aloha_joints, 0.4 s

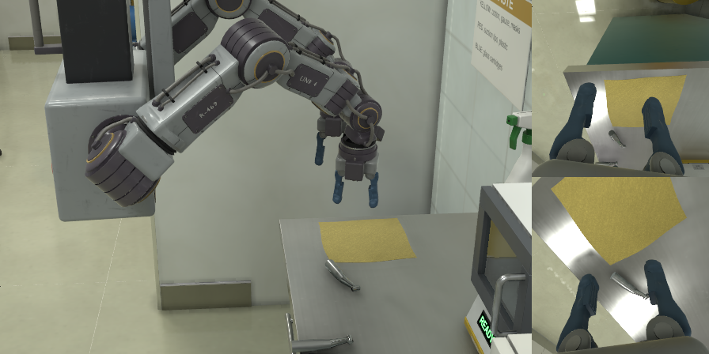R joints 132 -8 30 82 17 -47 -55, 445 -30 127, 2 11 -99, 93 -36 -2, 51. L joints 137 -4 0 91 -13 -47 81, 446 165 121, -3 -11 -99, 93 -37 1, 51. Torso joints 533. Base. Camera 121 -1342 773, 11 91 -41, 99 -12 -1
[2.395, -0.069, 0.007, 1.587, -0.232, -0.818, 1.416, 0.71, 2.310, -0.147, 0.520, 1.434, 0.290, -0.816, -0.967, 0.71, 0.533, 0.000, 0.000, 0.000]

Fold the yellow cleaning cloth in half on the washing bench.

[2.200, -0.083, 0.140, 1.343, -0.103, -0.839, 1.727, 0.68, 2.153, -0.167, 0.368, 1.254, 0.144, -0.851, -1.270, 0.67, 0.533, 0.000, 0.000, 0.000]
